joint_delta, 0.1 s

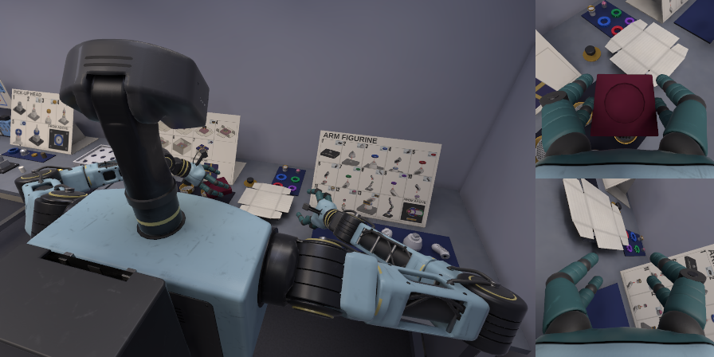R joints 28 77 -55 125 17 -13 86, 510 -179 127, 74 55 -38, 59 -27 76, 66, tips 19 -42 131, 19 41 131, -19 41 131, -19 -41 131. L joints 57 65 -67 110 82 -38 81, 547 161 127, 50 -57 -65, -75 -66 0, 82, tips 19 49 131, 19 -49 131, -19 -50 131, -19 49 131. Torso joints 652. Base. Camera -192 -232 720, 79 22 -57, 27 -96 0

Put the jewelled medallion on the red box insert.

R148542812544205490823501t500500500i500500500m500501500r500499500 L515417506422580462364499t500500500i500500500m500521499r500481500 B500500500
